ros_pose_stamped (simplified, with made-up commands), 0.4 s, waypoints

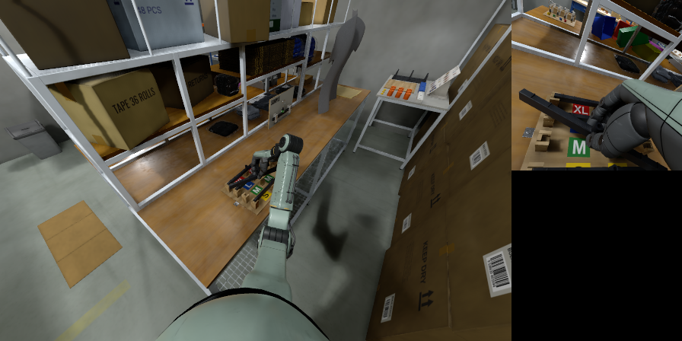R 704 -134 141, -6 18 -98, 94 34 0, 6, tips 20 43 149, 31 68 150, 8 68 150, -14 52 67. Base. Head -10 43. Camera 112 -15 731, 72 -13 -68, -18 -98 0
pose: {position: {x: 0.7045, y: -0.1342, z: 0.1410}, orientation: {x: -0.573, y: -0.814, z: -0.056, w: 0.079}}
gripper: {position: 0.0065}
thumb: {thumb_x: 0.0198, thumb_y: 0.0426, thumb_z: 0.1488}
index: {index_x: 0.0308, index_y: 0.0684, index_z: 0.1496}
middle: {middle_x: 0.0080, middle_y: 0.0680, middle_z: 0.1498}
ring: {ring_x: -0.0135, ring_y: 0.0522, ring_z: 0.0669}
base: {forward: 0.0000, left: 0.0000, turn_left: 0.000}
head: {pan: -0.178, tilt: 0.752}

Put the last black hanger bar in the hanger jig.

pose: {position: {x: 0.7464, y: -0.1642, z: 0.1155}, orientation: {x: -0.432, y: -0.898, z: -0.040, w: 0.076}}
gripper: {position: 0.0000}
thumb: {thumb_x: 0.0214, thumb_y: 0.0608, thumb_z: 0.1427}
index: {index_x: 0.0291, index_y: 0.0591, index_z: 0.1463}
middle: {middle_x: 0.0073, middle_y: 0.0591, middle_z: 0.1457}
ring: {ring_x: -0.0135, ring_y: 0.0523, ring_z: 0.0669}
head: {pan: -0.180, tilt: 0.753}
